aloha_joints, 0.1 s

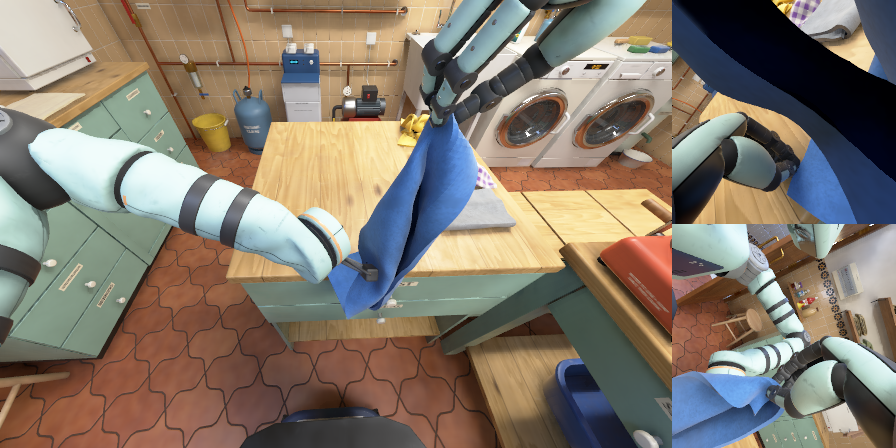R joints 108 80 -38 116 158 -81 -8, 384 -99 1170, 29 26 -92, -23 95 20, 0, tips 16 36 102, 18 51 105, 4 47 104. L joints 113 39 -94 120 81 -90 132, 471 -18 836, 0 0 -100, -98 18 0, 0, tips 13 -40 101, 18 -43 104, 3 -44 103. Torso joints 137. Base. Head -3 34. Camera 223 -6 1239, 64 -4 -77, -5 -100 1
[1.981, 0.680, -1.640, 2.098, 1.406, -1.566, 2.296, 0.00, 0.013, -0.040, 0.101, 0.018, -0.043, 0.104, 0.003, -0.044, 0.103, 1.891, 1.395, -0.655, 2.024, 2.754, -1.422, -0.138, 0.00, 0.016, 0.036, 0.102, 0.018, 0.051, 0.105, 0.004, 0.047, 0.104, 0.137, 0.000, 0.000, 0.000, -0.052, 0.600]

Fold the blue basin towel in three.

[1.990, 0.681, -1.641, 2.114, 1.392, -1.581, 2.312, 0.00, 0.014, -0.036, 0.102, 0.017, -0.044, 0.103, 0.003, -0.047, 0.104, 1.891, 1.395, -0.655, 2.024, 2.755, -1.422, -0.139, 0.00, 0.015, 0.052, 0.095, 0.017, 0.034, 0.098, 0.004, 0.043, 0.102, 0.137, 0.000, 0.000, 0.000, -0.052, 0.602]
